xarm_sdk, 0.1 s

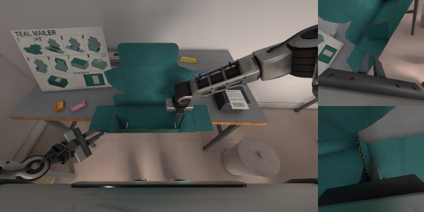R 411 -84 17, 21 1 -98, 2 -100 0, 2. L 296 252 50, 73 -43 -54, -68 -35 -65, 15. Base. Head 0 56. Camera 110 0 519, 56 0 -83, 0 -100 0
right.set_servo_cartesian([411.2, -83.8, 16.8, -179.9, -12.4, 1.3])
right.set_gripper_position(17)
left.set_servo_cartesian([296.0, 252.0, 50.3, -129.7, -32.9, -96.0])
left.set_gripper_position(114)
base.move(0.0, 0.0, 0.0)
head.move(-0.1, 56.1)

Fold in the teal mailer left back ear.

right.set_servo_cartesian([412.3, -85.2, 12.8, -180.3, -12.4, 1.2])
right.set_gripper_position(1)
left.set_servo_cartesian([311.6, 254.0, 53.0, -138.7, -37.2, -87.8])
